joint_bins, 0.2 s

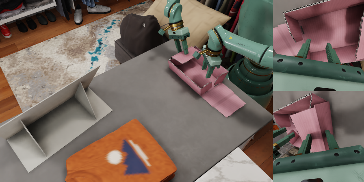R joints 115 57 -123 107 -73 52 18, 490 -183 81, 1 53 -85, -1 -85 -53, 41. L joints 100 6 -97 86 119 -101 85, 492 -14 80, 1 0 -100, -44 -90 0, 45. Torso joints 257. Base. Camera 1216 447 925, -36 -51 -78, -82 57 0

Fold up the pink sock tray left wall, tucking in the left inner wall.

128 128 128 128 128 128 128 89 132 130 134 131 135 120 104 112 128 128 128 128
